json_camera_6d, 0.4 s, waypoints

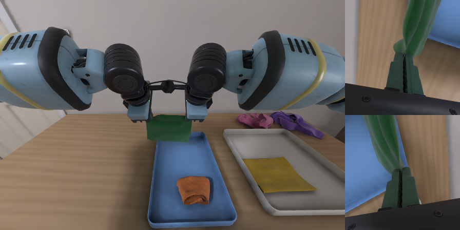R 58 2 412, -5 44 90, 0 -90 44, 2. L -82 4 411, 6 44 90, -1 90 -44, 2. Base. Head 0 32. Camera 1177, 0 -85 -53
{"right": {"position": [0.058, 0.002, 0.412], "rotation": [-0.999, -0.023, -0.045, 0.001, -0.899, 0.439], "gripper": 0.002}, "left": {"position": [-0.082, 0.004, 0.411], "rotation": [0.998, -0.017, -0.055, -0.008, 0.900, -0.436], "gripper": 0.002}, "base": [0.000, 0.000, 0.000], "head": [0.000, 0.559]}

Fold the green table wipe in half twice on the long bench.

{"right": {"position": [0.058, 0.003, 0.413], "rotation": [-0.999, -0.022, -0.044, 0.000, -0.898, 0.440], "gripper": 0.001}, "left": {"position": [-0.082, 0.004, 0.412], "rotation": [0.998, -0.018, -0.055, -0.008, 0.898, -0.440], "gripper": 0.000}, "base": [0.003, -0.071, -0.003], "head": [0.000, 0.559]}
